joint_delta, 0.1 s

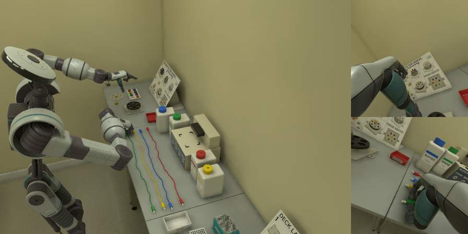R joints 62 -6 -89 90 14 -94 98, 496 349 1, 0 10 -100, 100 -7 -1, 1, tips 23 42 133, 30 72 135, 9 54 80. L joints 78 99 -88 114 -3 -30 98, 608 643 249, 54 15 -83, -81 -21 -56, 83, tips 21 14 152, 22 -125 154, 8 -55 93. Torso joints 549. Base. Camera 250 -1488 1394, 27 78 -56, 95 -33 0

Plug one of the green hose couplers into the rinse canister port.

R525496493525499463467499t504518491i500484491m500502499 L500500500501500500500499t500500500i500496498m500500500 B500500500
